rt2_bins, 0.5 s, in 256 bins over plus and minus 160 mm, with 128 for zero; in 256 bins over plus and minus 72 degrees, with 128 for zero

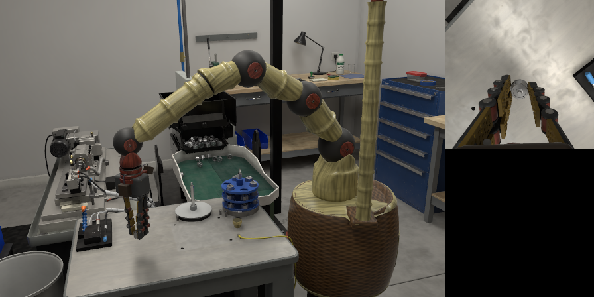R 670 328 84, 1 0 -100, 95 -32 1, 26. Base. Camera 275 1406 690, 11 -95 -31, -99 -10 -4

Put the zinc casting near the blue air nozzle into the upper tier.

0 58 69 144 128 128 118 255 128 128 128
